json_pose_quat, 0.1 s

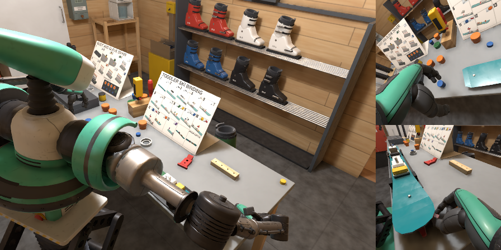R 230 -506 16, -22 58 -78, 93 36 1, 0, tips 15 36 124, 16 59 125, 6 44 65, -10 41 58, -21 40 53. L 434 300 171, 0 1 -100, -100 0 0, 63, tips 15 -8 125, 24 -85 125, 6 -86 126, -10 -40 66, -22 -39 60. Base. Camera -371 -571 817, 78 30 -55, 39 -92 5
{"right": {"position": [0.230, -0.506, 0.016], "rotation": [0.269, -0.531, -0.781, -0.190], "gripper": 0.000, "thumb": [0.015, 0.036, 0.124], "index": [0.016, 0.059, 0.125], "middle": [0.006, 0.044, 0.065], "ring": [-0.010, 0.041, 0.058], "little": [-0.021, 0.040, 0.053]}, "left": {"position": [0.434, 0.300, 0.171], "rotation": [0.004, -0.706, 0.708, 0.004], "gripper": 0.063, "thumb": [0.015, -0.008, 0.125], "index": [0.024, -0.085, 0.125], "middle": [0.006, -0.086, 0.126], "ring": [-0.010, -0.040, 0.066], "little": [-0.022, -0.039, 0.060]}, "base": [0.000, 0.000, 0.000]}

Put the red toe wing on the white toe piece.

{"right": {"position": [0.240, -0.508, 0.020], "rotation": [0.251, -0.534, -0.787, -0.179], "thumb": [0.015, 0.043, 0.122], "index": [0.017, 0.053, 0.123], "middle": [0.006, 0.045, 0.064], "little": [-0.021, 0.041, 0.052]}, "left": {"middle": [0.006, -0.085, 0.126], "little": [-0.021, -0.039, 0.060]}}
